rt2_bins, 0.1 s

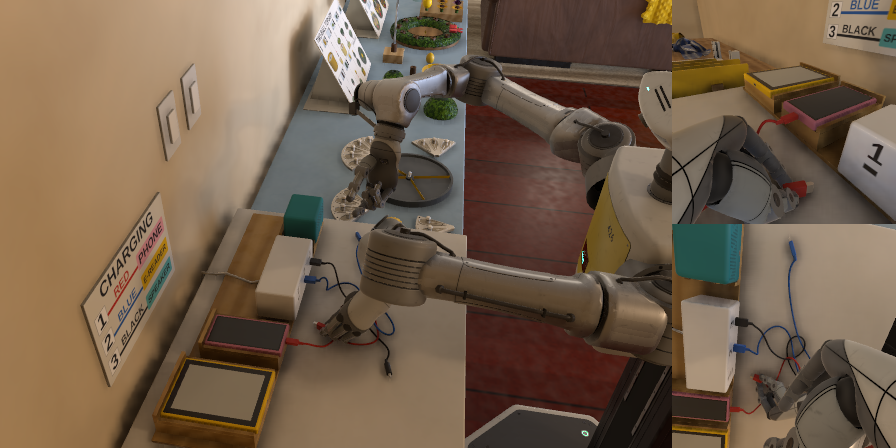R 588 -90 1044, 38 88 -29, -27 -20 -94, 17, tips 15 27 134, 16 74 135, 7 47 80, -11 43 72. L 612 38 814, 57 -17 -81, -29 -96 -1, 0, tips 18 -50 133, 19 -69 135, 6 -47 77, -11 -44 69. Base. Camera 462 921 1805, 12 -77 -63, -98 -17 2

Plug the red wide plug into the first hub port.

0 128 128 128 128 128 128 214 128 128 128 128 128 128 128 128 128 128 128 128 128 128 128 128 128 128 255 129 129 128 129 129 127 128 128 127 128 128 128 128 128 128
